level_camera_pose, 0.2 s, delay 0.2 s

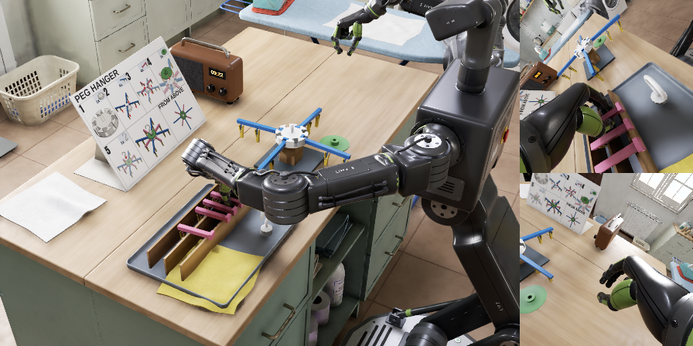R 264 941 1892, -13 97 -22, -92 -3 39, 15, tips 15 31 125, 24 62 125, 6 62 125, -10 41 66, -21 39 59. L -73 1089 1341, 0 100 0, -52 0 -85, 7, tips 15 -35 124, 23 -57 125, 7 -57 125, -10 -40 65, -21 -39 59. Base. Camera 1162, 0 60 80, 100 0 0
R566735723487597478408497539015t500500500i500500500m500500500r500500500l500500500 L482772585500600500448500415007t500500500i500500500m500500500r500500500l500500500 B500500500

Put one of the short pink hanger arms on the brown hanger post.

R566735723487597478408497539016 L482771585500600500448500415000t503475489i498513495m499513494r500500496l501500496
